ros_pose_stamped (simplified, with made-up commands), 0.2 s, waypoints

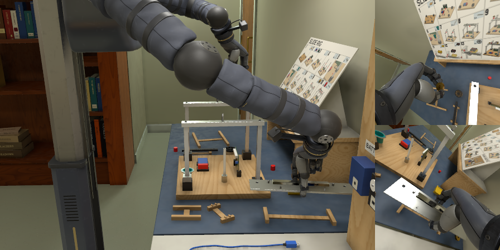R 551 -262 917, 0 0 -100, 12 99 0, 50, tips 15 14 124, 23 78 125, 6 78 125, -10 43 56, -22 42 51. L 449 192 1127, -7 -9 -99, -76 -64 11, 17, tips 15 -29 124, 24 -61 125, 6 -62 125, -10 -43 56, -22 -42 51. Base. Camera 251 -1112 1362, 1 95 -30, 100 -2 -2
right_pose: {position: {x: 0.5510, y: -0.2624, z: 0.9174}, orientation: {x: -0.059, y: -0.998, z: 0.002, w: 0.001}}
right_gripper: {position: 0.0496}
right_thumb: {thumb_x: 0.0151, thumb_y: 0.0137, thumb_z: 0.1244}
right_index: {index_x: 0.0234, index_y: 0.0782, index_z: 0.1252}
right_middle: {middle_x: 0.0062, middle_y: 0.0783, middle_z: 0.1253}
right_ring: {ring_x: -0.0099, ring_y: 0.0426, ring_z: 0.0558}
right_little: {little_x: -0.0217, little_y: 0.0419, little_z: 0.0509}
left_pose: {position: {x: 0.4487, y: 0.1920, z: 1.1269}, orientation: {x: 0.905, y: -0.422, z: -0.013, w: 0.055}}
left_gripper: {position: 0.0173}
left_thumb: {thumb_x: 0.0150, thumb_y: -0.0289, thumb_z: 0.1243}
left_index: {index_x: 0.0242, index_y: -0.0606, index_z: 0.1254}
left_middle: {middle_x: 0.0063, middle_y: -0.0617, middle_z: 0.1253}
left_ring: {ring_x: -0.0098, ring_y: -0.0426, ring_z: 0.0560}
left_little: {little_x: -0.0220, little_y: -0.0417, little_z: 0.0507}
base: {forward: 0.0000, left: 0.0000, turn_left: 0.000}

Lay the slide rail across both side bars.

right_pose: {position: {x: 0.5503, y: -0.2625, z: 0.9215}, orientation: {x: -0.059, y: -0.998, z: 0.002, w: 0.000}}
right_gripper: {position: 0.0351}
right_thumb: {thumb_x: 0.0156, thumb_y: 0.0357, thumb_z: 0.1204}
right_index: {index_x: 0.0225, index_y: 0.0668, index_z: 0.1232}
right_middle: {middle_x: 0.0057, middle_y: 0.0675, middle_z: 0.1229}
right_ring: {ring_x: -0.0101, ring_y: 0.0427, ring_z: 0.0556}
right_little: {little_x: -0.0210, little_y: 0.0411, little_z: 0.0516}
left_pose: {position: {x: 0.4483, y: 0.1922, z: 1.1276}, orientation: {x: 0.905, y: -0.422, z: -0.013, w: 0.055}}
left_gripper: {position: 0.0025}
left_thumb: {thumb_x: 0.0169, thumb_y: -0.0388, thumb_z: 0.1221}
left_index: {index_x: 0.0227, index_y: -0.0531, index_z: 0.1229}
left_middle: {middle_x: 0.0063, middle_y: -0.0597, middle_z: 0.1246}
left_ring: {ring_x: -0.0107, ring_y: -0.0421, ring_z: 0.0564}
left_little: {little_x: -0.0217, little_y: -0.0419, little_z: 0.0510}
base: {forward: 0.0003, left: 0.0000, turn_left: 0.000}
